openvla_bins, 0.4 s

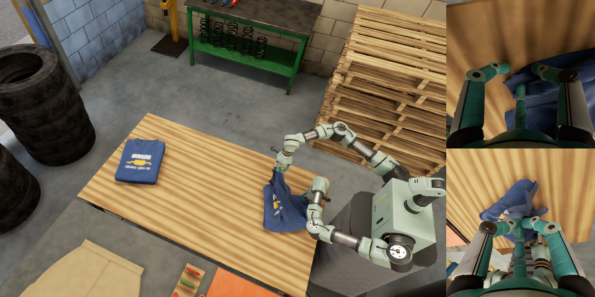R 338 129 1640, -14 70 70, 94 -13 32, 0, tips 0 -7 144, 7 6 144, -5 1 142. L 553 344 1761, -4 60 80, 0 80 -60, 42, tips 0 29 146, 25 -15 147, -25 -14 146. Base. Camera 1604, 4 -60 -80

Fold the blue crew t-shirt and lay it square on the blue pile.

128 128 128 128 128 128 65 128 128 128 128 128 128 128 128 128 128 128 127 128 128 128 67 128 124 128 124 131 128 130 129 128 128 128 128
